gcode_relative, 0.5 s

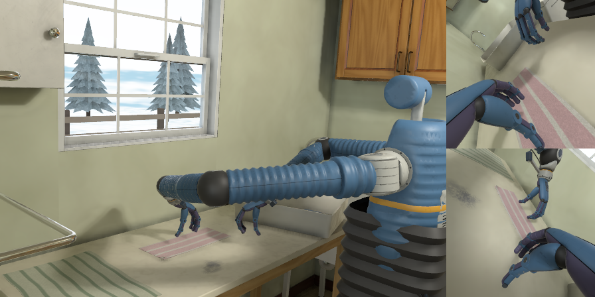R 552 195 70, 0 0 -100, 88 47 0, 50, tips 15 9 144, 23 74 142, 6 74 142, -11 75 138. L 760 378 52, -1 0 -100, 0 100 0, 85, tips 15 8 141, 23 -92 142, 6 -92 142, -11 -92 137. Camera -521 1585 703, 66 -73 -16, -73 -68 5

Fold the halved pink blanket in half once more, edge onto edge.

T1 G91 G1 X0.1 Y0.0 Z0.0 A0.0 B0.0 C0.0 S49.9
T2 G91 G1 X0.2 Y-6.8 Z-14.2 A0.0 B0.0 C0.0 S85.3
